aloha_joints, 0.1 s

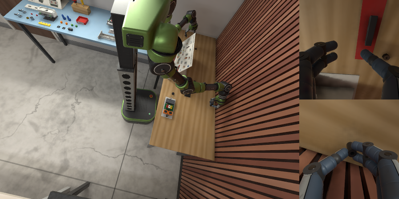R joints -12 35 53 -40 -84 -95, 683 -167 48, 0 0 -100, -33 94 0, 4, tips 0 -9 144, 12 12 146, -12 12 146. L joints 53 24 80 35 -84 121, 470 636 100, 0 0 -100, 99 -14 0, 40, tips 0 29 145, 12 -28 146, -12 -28 146. Torso joints 682. Base. Camera 16 -640 1069, 7 40 -91, 99 8 11
[0.928, 0.421, 1.398, 0.606, -1.457, 2.112, 0.32, 0.000, 0.029, 0.145, 0.012, -0.028, 0.146, -0.012, -0.028, 0.146, -0.202, 0.613, 0.933, -0.692, -1.461, -1.654, 0.03, 0.000, -0.009, 0.144, 0.012, 0.012, 0.146, -0.012, 0.012, 0.146, 0.682, 0.000, 0.000, 0.000]

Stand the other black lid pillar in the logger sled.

[0.928, 0.421, 1.397, 0.605, -1.457, 2.112, 0.32, 0.000, 0.029, 0.145, 0.012, -0.028, 0.147, -0.012, -0.027, 0.147, -0.202, 0.608, 0.978, -0.690, -1.492, -1.681, 0.00, 0.000, -0.002, 0.141, 0.012, 0.006, 0.143, -0.012, 0.007, 0.144, 0.682, 0.000, 0.000, 0.000]
